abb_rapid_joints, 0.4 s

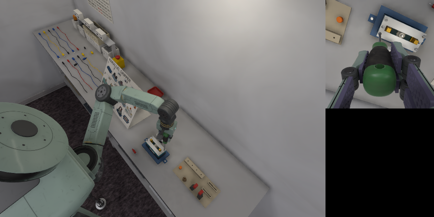R joints -39 109 64 112 62 106 82, 589 -146 231, 0 0 -100, -29 96 0, 30. Torso joints 613. Base. Camera 232 -424 1094, 45 39 -81, 68 -73 3
MoveAbsJ [-39.0,108.7,63.5,111.7,61.5,106.0,82.1], vmax, fine, tool0;
g_MoveTo 30.3;
Set_torso [612.7];
Set_base [0.0,0.0,0.0];

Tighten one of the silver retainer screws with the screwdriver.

MoveAbsJ [-38.5,107.9,63.3,111.8,62.3,106.7,131.1], vmax, fine, tool0;
g_MoveTo 0.3;
Set_torso [611.6];
Set_base [0.0,0.2,0.0];
